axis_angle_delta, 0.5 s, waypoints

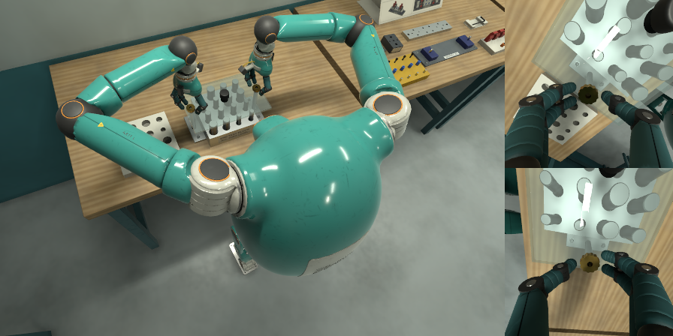R 393 -72 995, 3 1 -100, 98 22 4, 36, tips 0 -27 146, 12 26 147, -12 26 147. L 394 172 993, 3 2 -100, -80 -60 -3, 36, tips 0 27 145, 12 -26 147, -12 -26 147. Base. Camera -211 302 1771, 37 -26 -89, -43 -90 8

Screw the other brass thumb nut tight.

right position: 0.1 -0.2 0.0; rotation: 0.00 0.00 1.00 63.2; gripper: 3.6; thumb: 0.0 0.1 0.0; index: 0.0 0.0 0.0; middle: 0.0 0.0 0.0
left position: 0.1 -0.1 0.1; rotation: 0.00 0.00 1.00 59.7; gripper: 3.6; thumb: 0.0 -0.1 0.0; index: 0.0 -0.1 0.0; middle: 0.0 0.0 0.0
base: 0.0 0.0 0.0
